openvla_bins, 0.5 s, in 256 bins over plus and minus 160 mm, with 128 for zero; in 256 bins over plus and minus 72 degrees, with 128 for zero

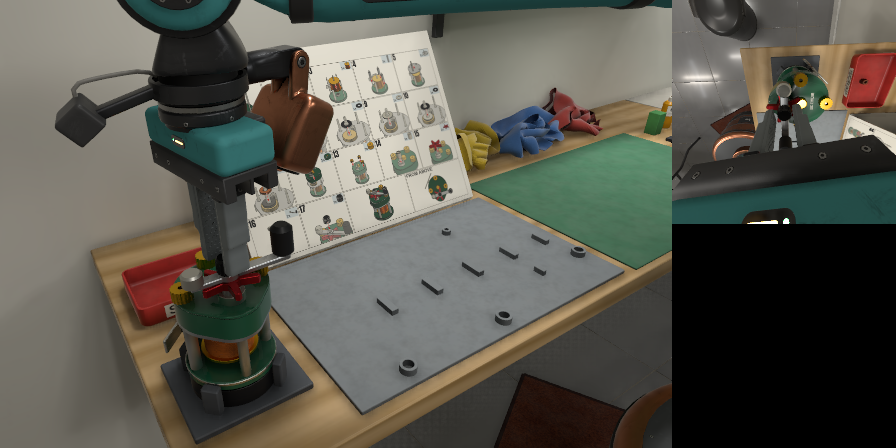R -96 24 444, 2 87 49, -69 -35 64, 25. Camera 409, -2 -87 -49

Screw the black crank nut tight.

128 125 127 126 56 87 57
